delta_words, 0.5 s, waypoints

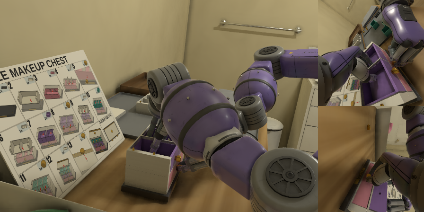R 90 378 687, -79 58 17, -21 0 -98, 1, tips 18 36 124, 16 58 125, 7 45 63, -10 43 56. L 23 340 709, -25 96 8, -24 2 -97, 30, tips 15 -24 125, 21 -68 125, 4 -69 125, -13 -70 122. Base. Camera 426, 3 32 95, 100 -9 0

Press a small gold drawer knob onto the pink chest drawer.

R left 11 away 4 tipaway 0 close 1t497525490i505475488m500500500r500500500 L down 12 tipnear 1 open 6t500499500i502486501m500500500r500500500 B500500500
